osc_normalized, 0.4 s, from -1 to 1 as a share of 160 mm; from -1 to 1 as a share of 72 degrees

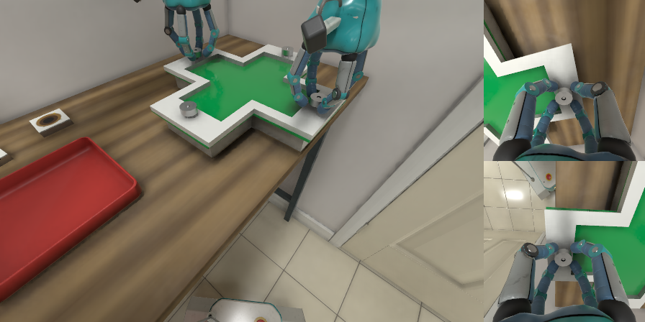R 437 -83 71, 0 1 -100, 97 23 0, 30, tips 0 -22 123, 21 0 123, 0 22 123, -21 0 123. L 596 147 71, 0 0 -100, 6 100 0, 30, tips 0 22 123, 22 0 123, 0 -22 123, -23 0 123. Base. Head 5 49. Camera 154 7 241, 65 6 -76, 9 -100 0

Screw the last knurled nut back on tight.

[0.000, -0.001, 0.004, 0.000, 0.001, -0.037, 0.90, 0.000, 0.042, -0.012, -0.062, 0.000, -0.024, 0.000, -0.062, -0.024, 0.057, 0.000, -0.022, 0.000, -0.002, -0.006, 0.000, -0.006, -0.037, 0.67, 0.000, -0.028, 0.000, -0.028, 0.000, 0.001, 0.000, -0.027, 0.002, 0.025, 0.000, 0.000, 0.000, 0.000, 0.000, 0.000, 0.000]
